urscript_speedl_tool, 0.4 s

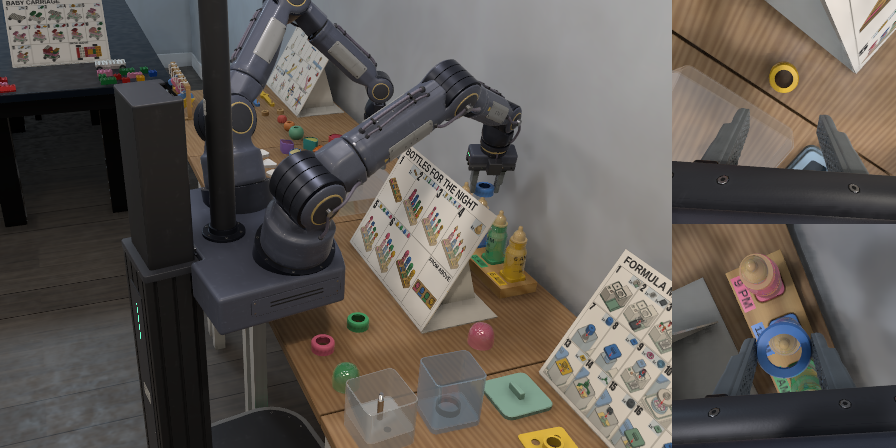R 390 766 1652, -1 96 29, 100 0 4, 48. L 123 783 1791, 0 100 0, -63 0 -78, 61. Base. Camera 954, 1 47 88, 100 -3 0

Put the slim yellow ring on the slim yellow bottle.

speedl(in_tool([0.000, 0.000, 0.000, 0.00, 0.00, 0.00]), a=5) # right
rq_move(162) # right
speedl(in_tool([-0.002, 0.000, 0.175, 0.01, 0.01, -0.01]), a=5) # left
rq_move(104) # left
set_base([0.000, 0.000, 0.000])
